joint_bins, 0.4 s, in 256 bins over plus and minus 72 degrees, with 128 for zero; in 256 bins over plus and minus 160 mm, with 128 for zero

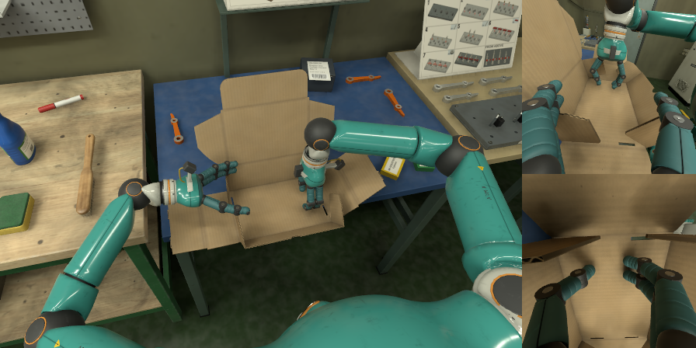R joints 103 49 -68 100 89 -92 -109, 497 -79 869, 0 0 -100, -100 -3 0, 39, tips 0 -29 145, 12 28 146, -12 28 146. L joints 55 63 -25 98 141 -59 23, 498 111 959, -1 -99 -17, -99 -1 11, 126, tips 0 75 145, 12 -74 146, -12 -75 146. Torso joints 400. Base. Camera 23 181 1608, 60 -17 -78, -23 -97 3

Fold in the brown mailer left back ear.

128 128 128 128 128 128 128 87 128 128 128 128 128 128 128 128 128 118 134 130 141 131 134 128 255 128 128 128 128 128 128 128 129 128 128 128 128 128
